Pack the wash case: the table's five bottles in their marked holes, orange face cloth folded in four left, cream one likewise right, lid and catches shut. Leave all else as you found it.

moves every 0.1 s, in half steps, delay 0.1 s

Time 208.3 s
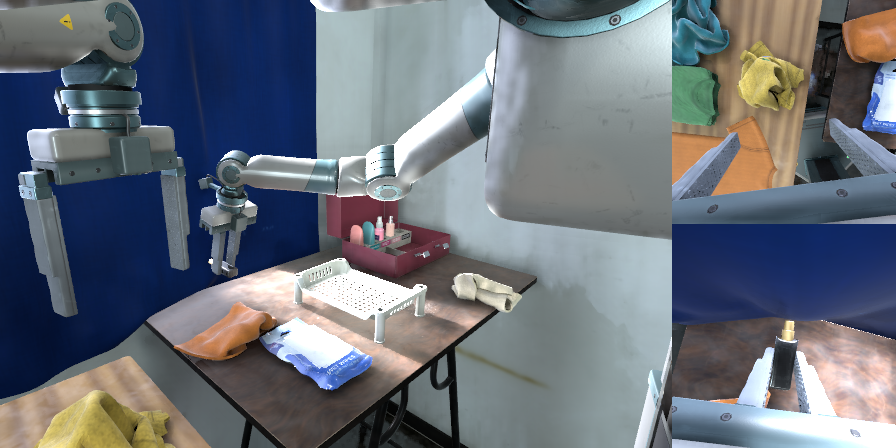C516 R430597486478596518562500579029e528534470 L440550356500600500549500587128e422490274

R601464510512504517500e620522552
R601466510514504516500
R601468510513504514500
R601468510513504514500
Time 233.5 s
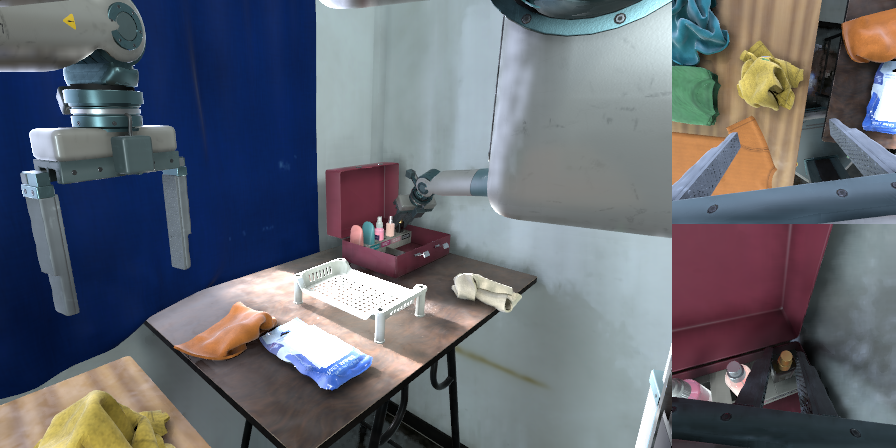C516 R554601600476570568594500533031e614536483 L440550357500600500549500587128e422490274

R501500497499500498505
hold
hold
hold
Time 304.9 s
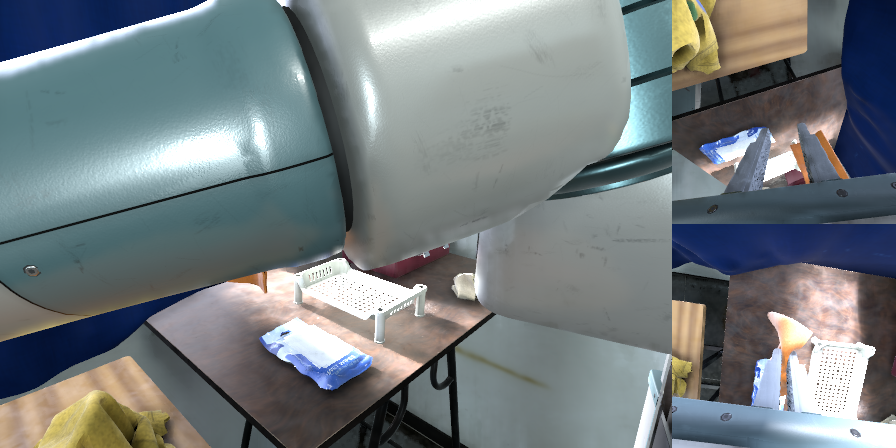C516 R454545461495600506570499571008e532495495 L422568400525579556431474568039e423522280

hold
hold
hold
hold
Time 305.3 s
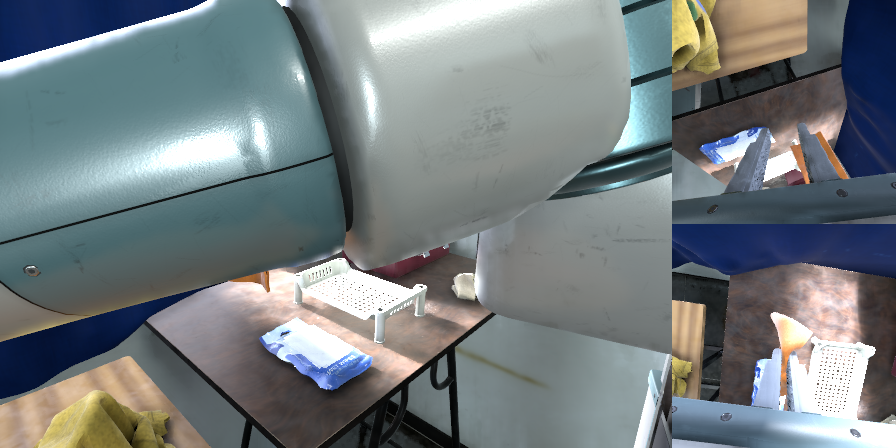C516 R454545461495600506570499571008e532495495 L422568400525579556431474568039e423522280

R511496506501506502500
R524494514500512500500
R537492525498518501500
R550492533498524501500
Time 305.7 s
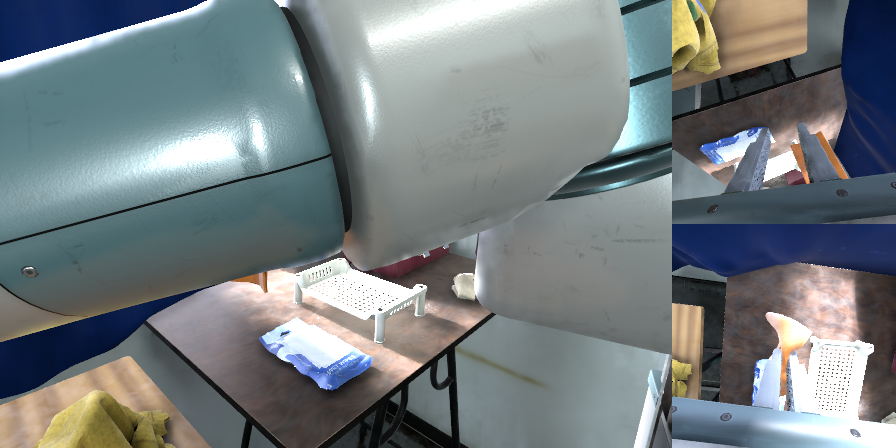C516 R455545462495600506572499570008e533495496 L421568400525579556431474568039e423522280

R559492539498530501500
R565492543497534499500
R568492544496534500500
R568492544496534500500
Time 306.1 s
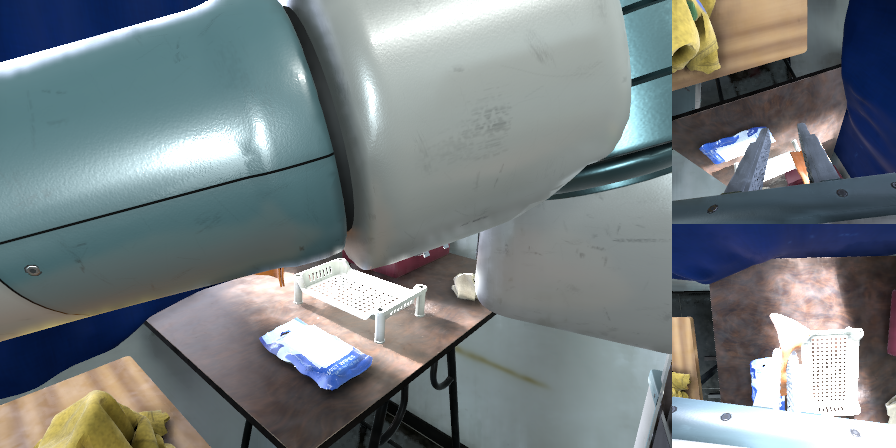C516 R464544469495600506583501556008e541495500 L422568400525579556431474568039e423522280

R568492544496536502500e570496524 Le499502503
R568492544497536499500
R567492547497536499500
R567494547497536499500
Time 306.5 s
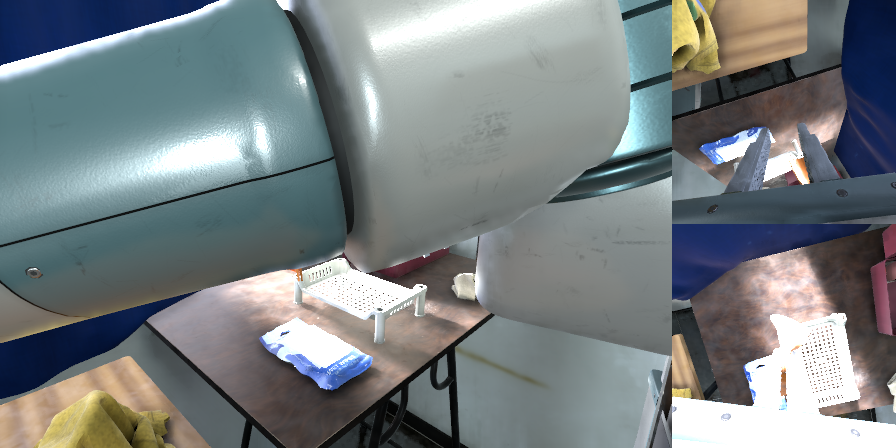C516 R475543477496600504592502539008e553495504 L422568400525579556431474568039e423522280

R567494547498536501500
R566496545498536501500
R564496546498536501500
R562496547497536499500
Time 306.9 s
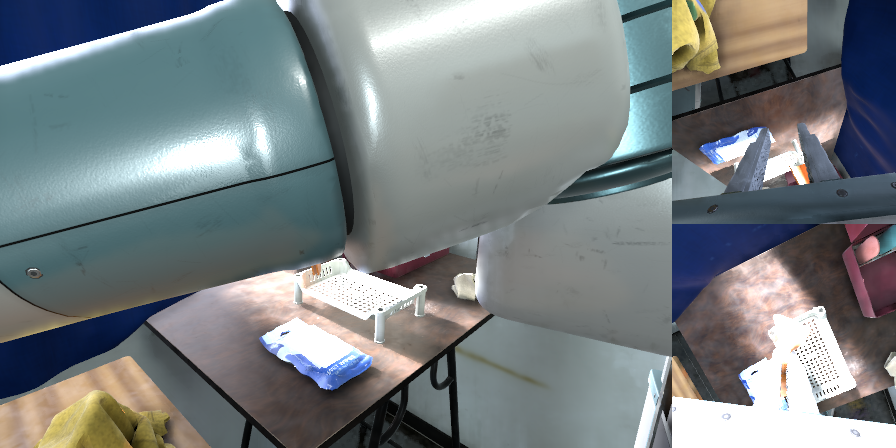C516 R484542484496600504597503522008e565495507 L422568400525579556431474568039e422522280

R562496547499536498500
R562496547499536498500
R564496546500536500500
R564496546500536500500
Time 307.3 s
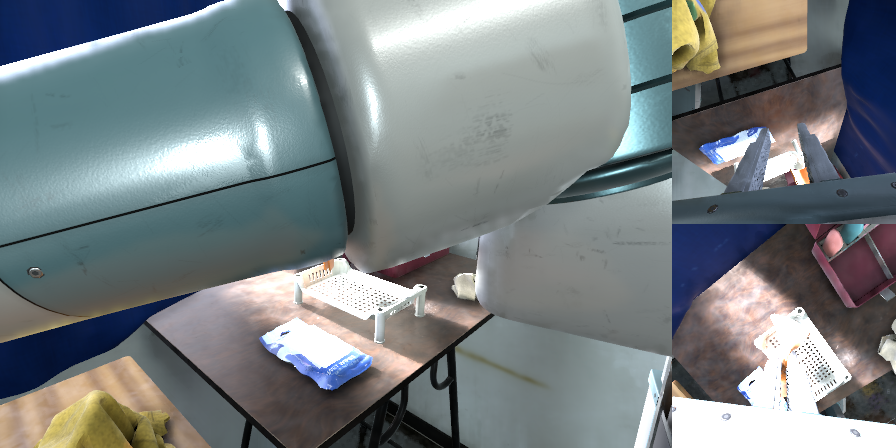C516 R496542492498600503600502500008e576495509 L422568400525579556431474568039e422522280

R564498546498536501500
R562498547497536499500
R562498547497536499500
R562498547499536498500
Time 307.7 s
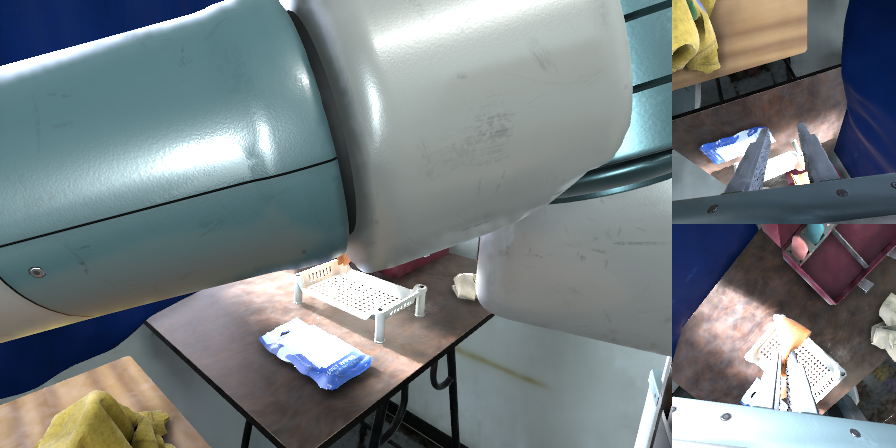C516 R506542500498600503598503480008e588495509 L422568400525579556431474568039e423522280

R562498547500536500500
R562496547500538500500
R562496547500536500500
R562496547499536498500
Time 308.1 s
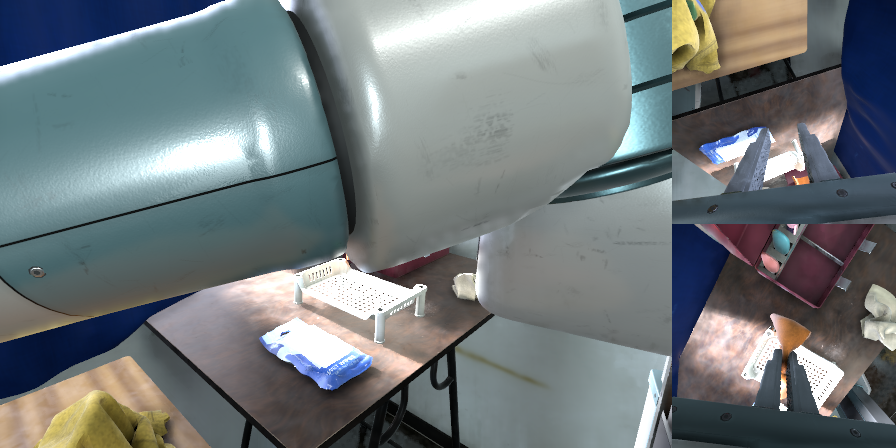C516 R516542508499600502592502461008e598495508 L422568400525579556431474568039e423522280

R562498547499536498500
R562498547500536500500
R562498547500536500500
R562498547498536501500
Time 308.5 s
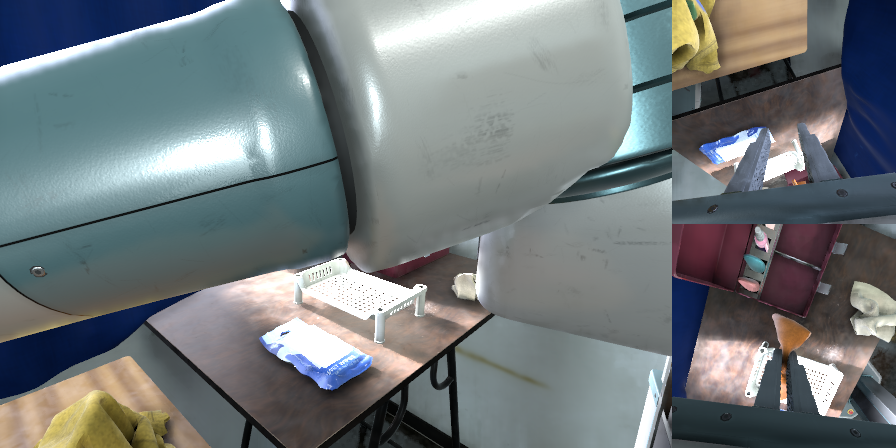C516 R524542515499600502584501446007e607495506 L422568401525579556431474568039e422522280

R562498547498536501500
R562498545500536500500
R562498547499536498500
R564502546499536498500
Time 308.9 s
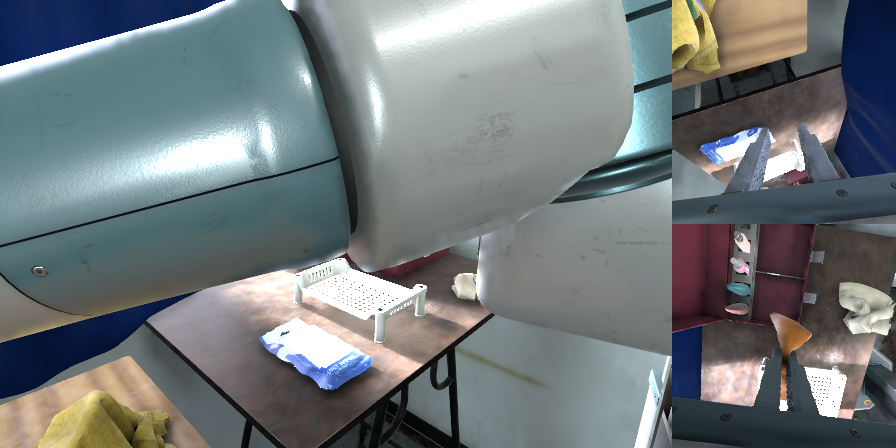C516 R536542524499600501570501428008e616495504 L422568401525579556431474568039e422522280

R563514544497532497500
R564528539496526495500
R555546530495518494500
R547562521495512494500
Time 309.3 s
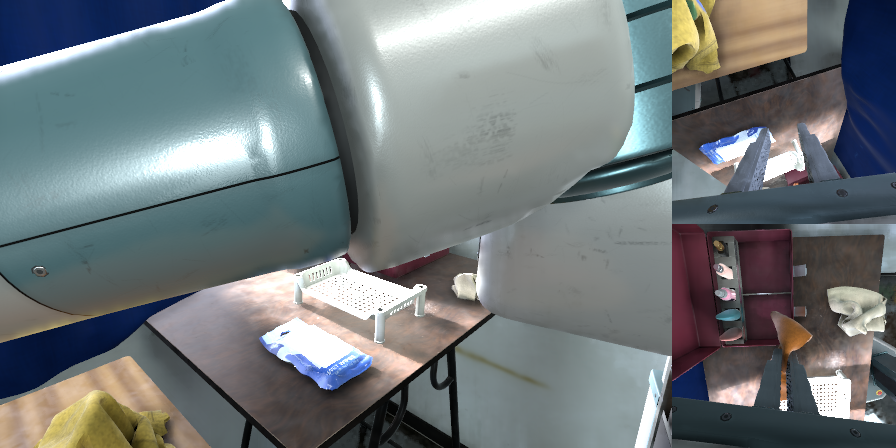C516 R546545532501600498557498418007e622495502 L422568400525579556431474568039e422522280

R530568508
R520566500
R511552495
R508538494
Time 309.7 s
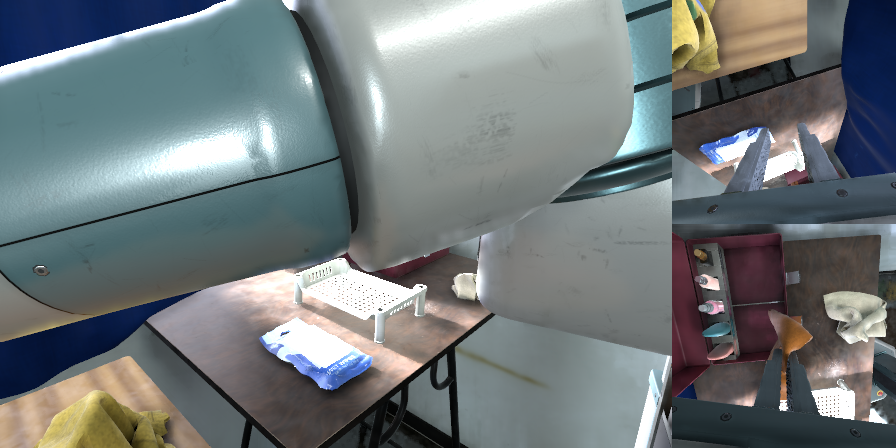C516 R550555534503600496554495416007e625496501 L422568401525579556431474568039e422522280

R505522496
hold
hold
R500498496
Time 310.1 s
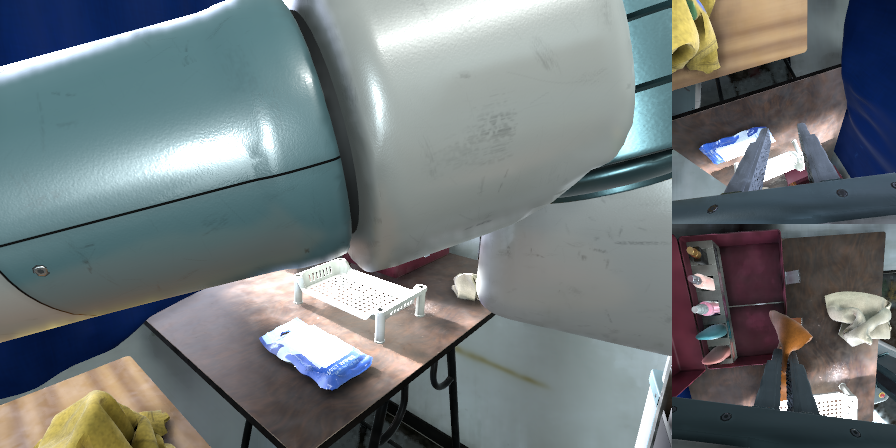C516 R551560534503600497553495416007e627496500 L422568400525579556431474568039e422522280

hold
hold
hold
hold
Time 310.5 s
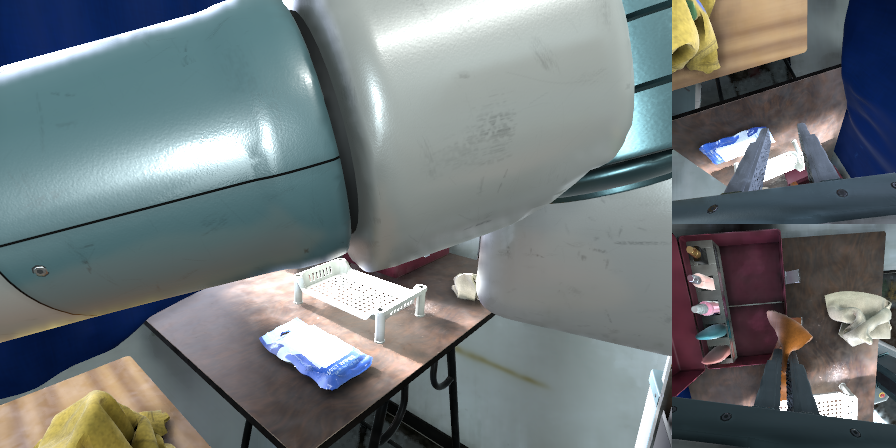C516 R551560533503600497553495416007e627496500 L422568400525579556431474568039e422522280

R500496496
hold
hold
hold
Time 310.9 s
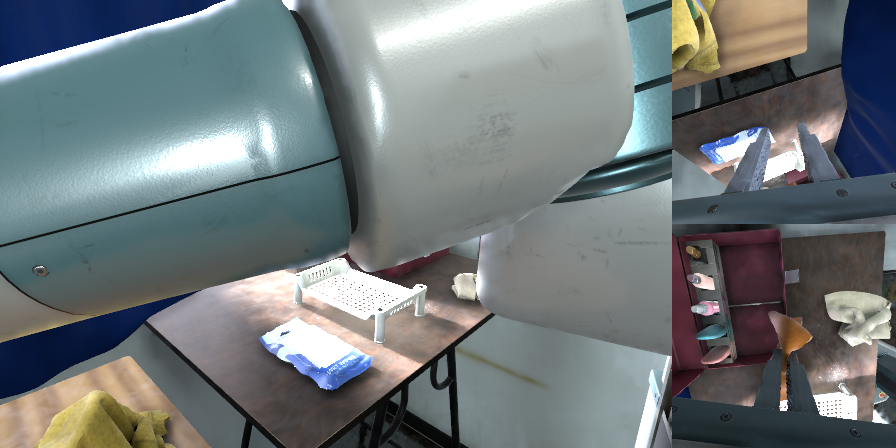C516 R551560533503600497553495416007e627496500 L422568401525579556431474568039e422522280

hold
hold
hold
hold
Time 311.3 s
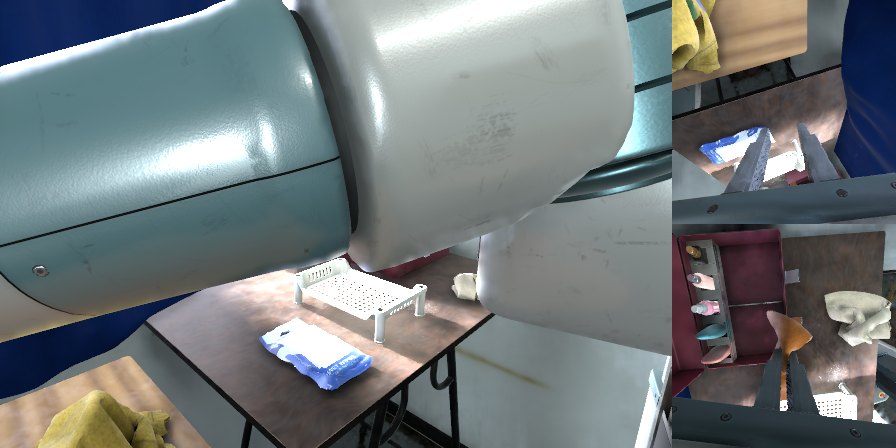C516 R551560533503600497553495416007e627496500 L422568401525579556431474568039e422522280

hold
hold
hold
hold
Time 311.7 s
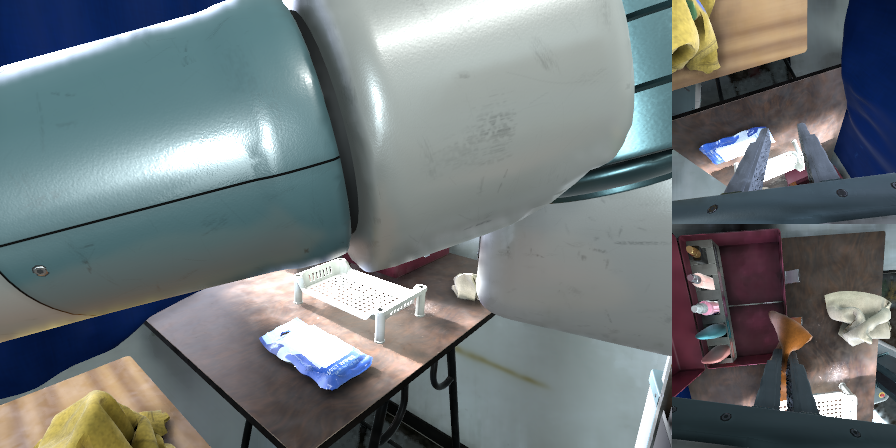C516 R551560533503600497553495416007e627496500 L422568401525579556431474568039e422522280

R501498497
R503504497
R505512496
R506524493
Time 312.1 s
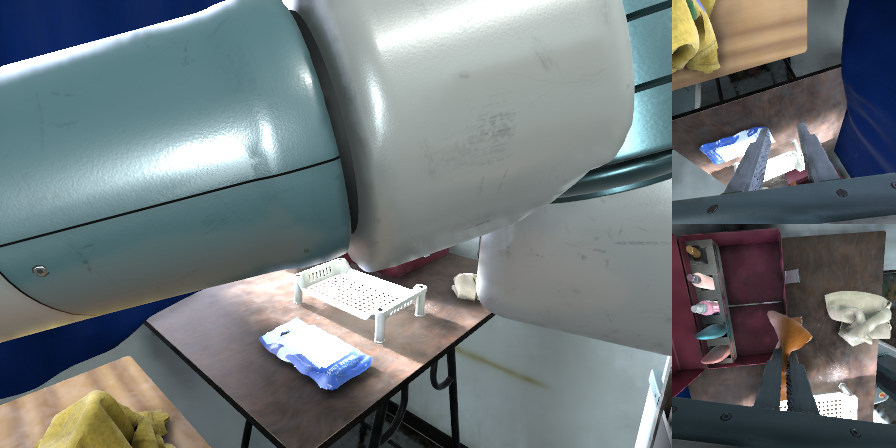C516 R551560533503600497553495416007e627496500 L422568401525579556431474568039e422522280

R506532495500500500500
R502538499498496501500
R498542505497492499500
R492542510497490499500
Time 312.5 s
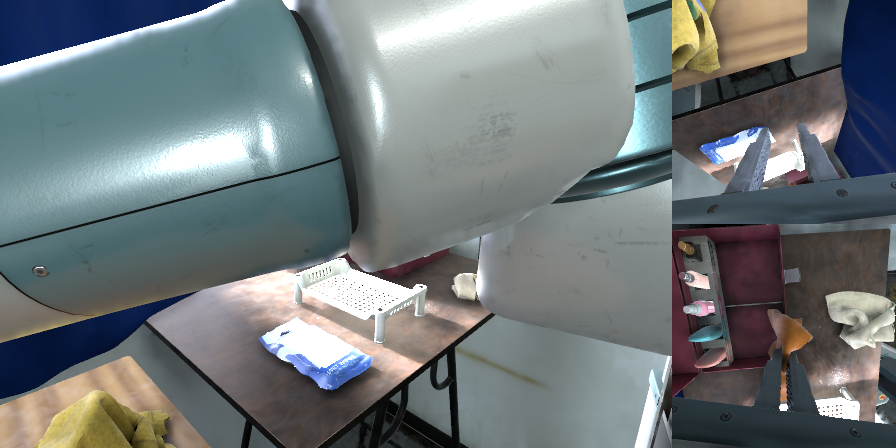C516 R552566533503600496555495416007e627496500 L422568400525579556431474568039e422522280

R485542515499488498500
R481538517500486500500
R480536520500486500500
R479534521498488501500e461510515
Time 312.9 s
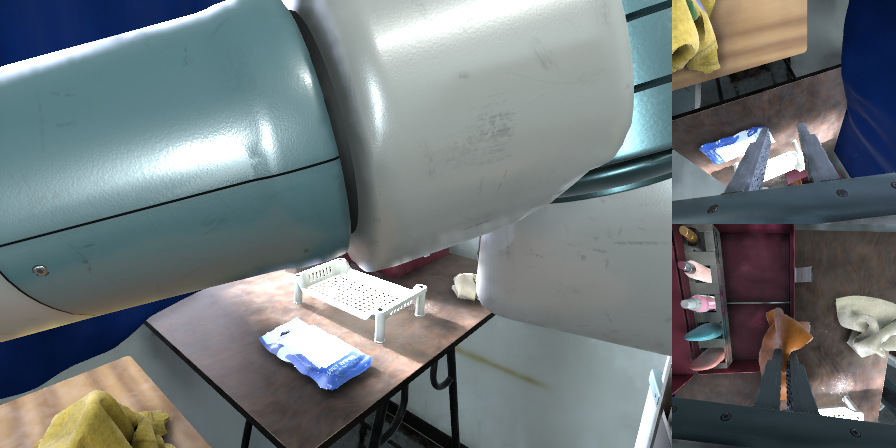C516 R549573536504600495560494420007e624498501 L422568401525579556431474568039e422522280

R476532524497490499500e455510516
R474530525499490498500
R472528526499490498500
R471526524500492500500
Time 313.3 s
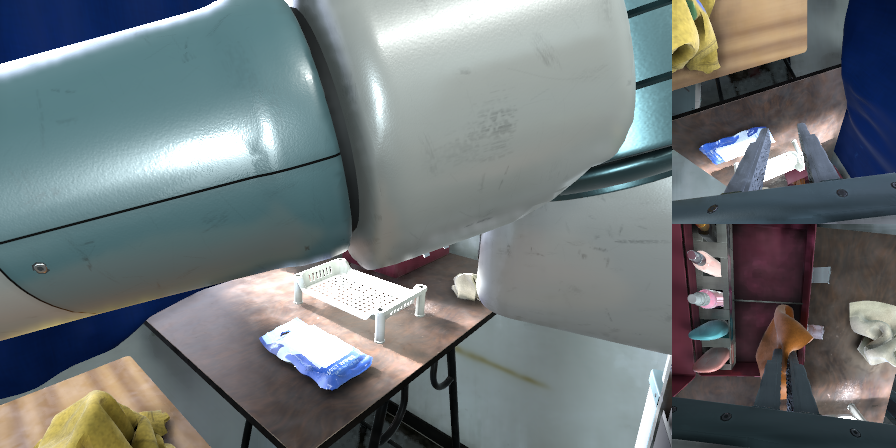C516 R545579540505600494565492424007e617500503 L422568401525579556431474568039e423522280

R472526526500492500500
R472526526500492500500
R472526526500492500500
R473524523500494500500
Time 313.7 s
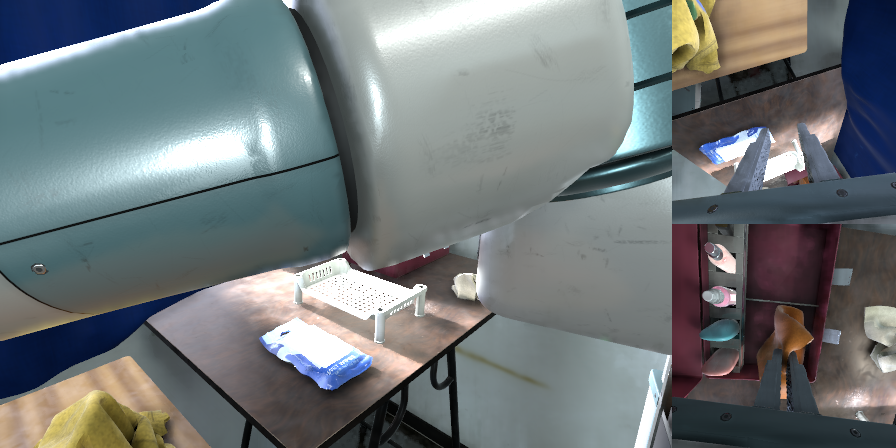C516 R541584545506600494568492427007e610502505 L422568401525579556431474568039e423522280

R477522521500494500500
R481516517500494500500
R486510513
R492504506
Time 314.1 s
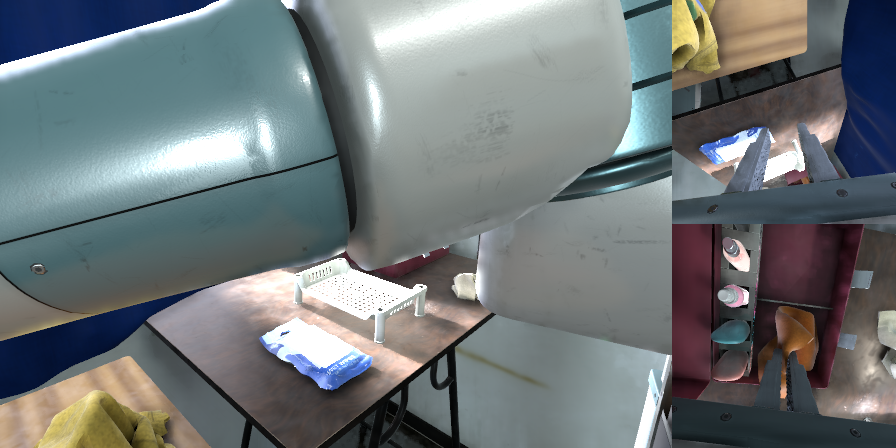C516 R537588548506600493570491429007e604505507 L422568401525579556431474568039e423522280

hold
hold
R501498497500498500500
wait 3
R497496499503498501500
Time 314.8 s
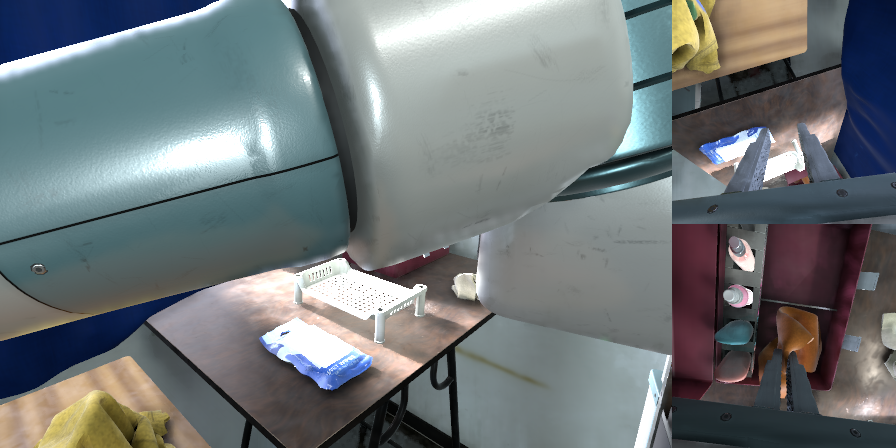C516 R536589549506600493571491430007e602506507 L422568400525579556431474568039e423522280

R496494500503498503500
R493490503507498506500
R492486506508500507500
R491484509509500509500
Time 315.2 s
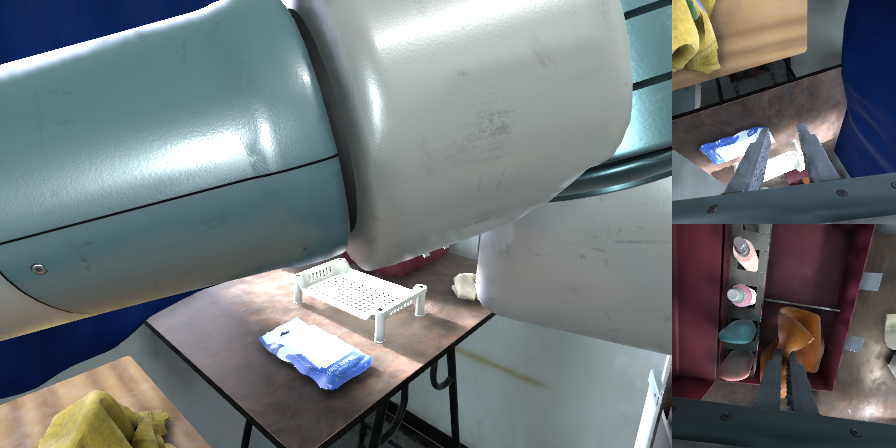C516 R535588550504600496571494430007e603505507 L422568401525579556431474568039e423522280

R489484509509500511500
R489484509512498512500
R489484509512498512500
R488484508512498512500
